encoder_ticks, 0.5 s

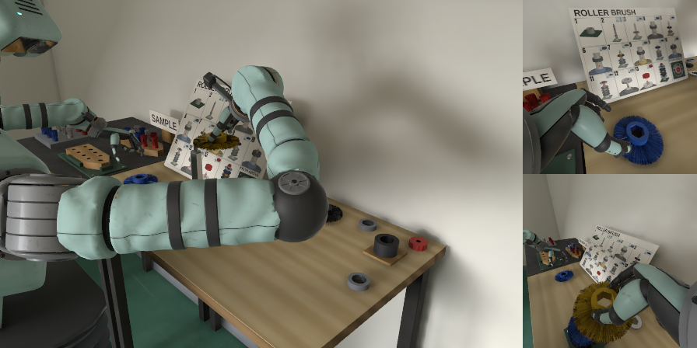R joints 85 64 -45 108 121 -67 65, 509 -50 248, -32 56 -77, 87 50 0, 25, tips 13 12 104, 12 62 105, 6 37 53. L joints 12 84 -3 96 132 -51 20, 518 394 69, 0 -64 -77, -100 0 0, 41, tips 12 -3 104, 13 -76 105, 5 -36 62. Torso joints 156. Base. Camera -31 -766 537, 63 67 -39, 73 -68 0
3019,2781,1539,3277,3424,1286,2784,25,13,12,104,12,62,105,6,37,53,2187,3005,2016,3141,3555,1473,2273,41,12,-3,104,13,-76,105,5,-36,62,156,0,0,2048

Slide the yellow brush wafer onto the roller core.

3073,2741,1483,3329,3333,1330,2895,11,14,29,101,14,46,101,6,37,54,2185,3008,2019,3143,3556,1474,2274,41,12,-3,104,13,-75,105,5,-36,62,155,0,0,2048
